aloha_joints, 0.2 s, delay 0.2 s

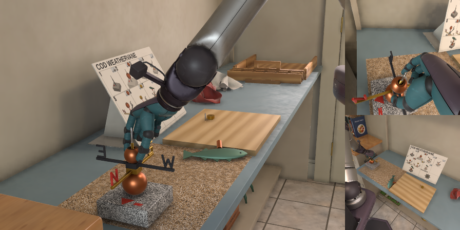R joints -28 51 -4 87 116 -37 -34, 653 166 940, 32 18 -93, 49 -87 0, 33, tips 15 13 124, 15 80 125, 6 43 73, -10 42 63, -22 40 56. Torso joints 755. Base. Camera 557 988 1257, 1 -96 -28, -100 0 -3
[-0.494, 0.895, -0.070, 1.519, 2.025, -0.642, -0.595, 0.34, 0.015, 0.013, 0.124, 0.015, 0.080, 0.125, 0.006, 0.043, 0.073, -0.010, 0.042, 0.063, -0.022, 0.040, 0.056, 0.755, 0.000, 0.000, 0.000]

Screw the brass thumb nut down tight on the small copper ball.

[-0.494, 0.782, -0.087, 1.616, 2.045, -0.634, -0.631, 0.34, 0.015, 0.014, 0.124, 0.015, 0.080, 0.125, 0.006, 0.043, 0.074, -0.010, 0.041, 0.065, -0.021, 0.040, 0.059, 0.755, 0.000, 0.000, 0.000]
